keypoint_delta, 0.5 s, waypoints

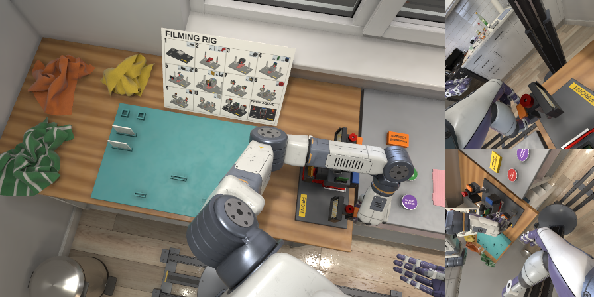R 455 860 -14, -94 -4 33, 4 97 24, 96, tips 15 -12 123, 21 106 124, 4 106 125, -13 107 122, -28 104 102. L 393 1004 129, 4 100 0, 28 -1 96, 15, tips 16 -25 124, 16 -65 126, 7 -45 63, -10 -43 56, -22 -42 51. Base. Camera 1139, 0 95 31, 100 0 0

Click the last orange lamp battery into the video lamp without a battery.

R500500501500501500500501499 L500510501494501486503501515t500479494i503522493m500500500r500500500l500500500
